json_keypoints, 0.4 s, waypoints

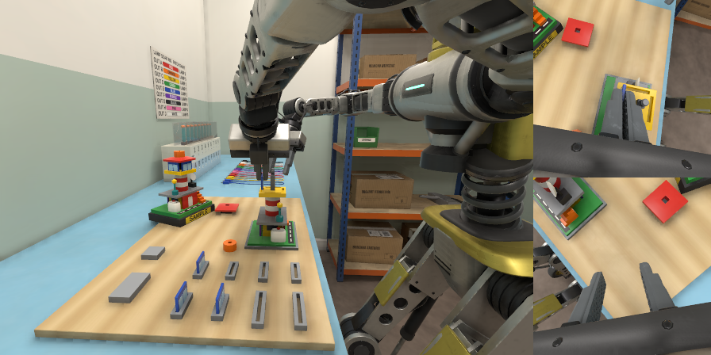R 379 -230 125, 23 44 -87, 88 -47 0, 42. L 405 -13 158, 2 -62 -79, -100 -3 0, 3. Base. Camera 349 543 274, 8 -97 -22, -100 -8 0
{"right": {"points": [351.6, -283.1, 228.7, 351.5, -215.4, 124.8, 406.7, -244.5, 124.5]}, "left": {"points": [403.0, 60.7, 252.3, 393.9, -13.5, 157.7, 416.6, -12.8, 157.7]}, "base": [0.0, 0.0, 0.000]}

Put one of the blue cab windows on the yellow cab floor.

{"left": {"points": [402.9, 61.4, 246.4, 395.2, -12.8, 151.8, 415.3, -12.1, 151.8]}}
